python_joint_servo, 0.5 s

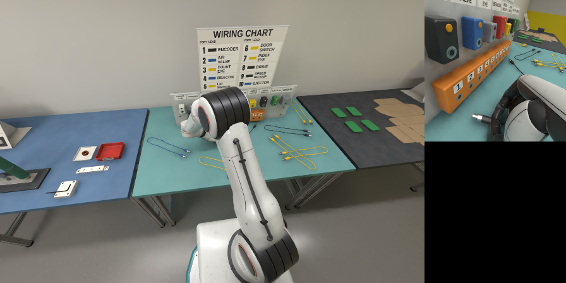R joints -19 38 103 -81 54 148, 714 62 851, 42 5 -90, 13 -99 0, 0, tips 22 55 155, 27 73 157, 9 64 89, -15 61 80, -31 59 72. Torso joints 530. Base. Head -8 49. Camera 20 147 1594, 65 -9 -75, -14 -99 0
arm.servo_j([-0.334, 0.666, 1.797, -1.407, 0.935, 2.579])
arm.gripper.move(0.000)
arm.move_thumb(0.022, 0.055, 0.155)
arm.move_index(0.027, 0.073, 0.157)
arm.move_middle(0.009, 0.064, 0.089)
arm.move_ring(-0.015, 0.061, 0.080)
arm.move_little(-0.031, 0.059, 0.072)
torso.move(0.530)
base.move(0.000, 0.000, 0.000)
head.move(-0.135, 0.849)

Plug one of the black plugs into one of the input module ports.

arm.gripper.move(0.012)
arm.move_thumb(0.024, 0.042, 0.156)
arm.move_index(0.025, 0.090, 0.157)
arm.move_middle(0.009, 0.062, 0.100)
arm.move_ring(-0.015, 0.058, 0.089)
arm.move_little(-0.031, 0.057, 0.080)
head.move(-0.133, 0.849)
